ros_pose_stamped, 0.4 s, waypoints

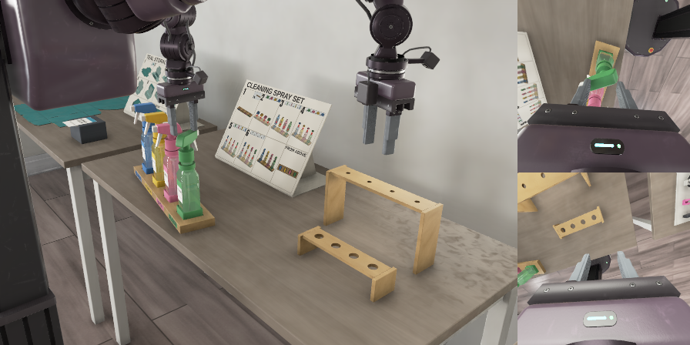R 476 -347 364, -1 0 -100, -27 -96 0, 50. L 391 198 269, 1 -1 -100, -100 2 -1, 48. Base. Camera -239 -880 679, 58 71 -40, 78 -63 0
right_pose: {position: {x: 0.4757, y: -0.3472, z: 0.3638}, orientation: {x: -0.991, y: 0.135, z: 0.004, w: 0.001}}
right_gripper: {position: 0.0501}
left_pose: {position: {x: 0.3909, y: 0.1979, z: 0.2691}, orientation: {x: -0.702, y: 0.712, z: -0.007, w: 0.001}}
left_gripper: {position: 0.0481}
base: {forward: 0.0000, left: 0.0000, turn_left: 0.000}

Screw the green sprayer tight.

right_pose: {position: {x: 0.4752, y: -0.3477, z: 0.3636}, orientation: {x: -0.991, y: 0.135, z: 0.004, w: 0.001}}
left_pose: {position: {x: 0.3900, y: 0.1976, z: 0.2694}, orientation: {x: -0.937, y: 0.348, z: -0.005, w: 0.004}}
base: {forward: -0.0001, left: 0.0000, turn_left: 0.000}
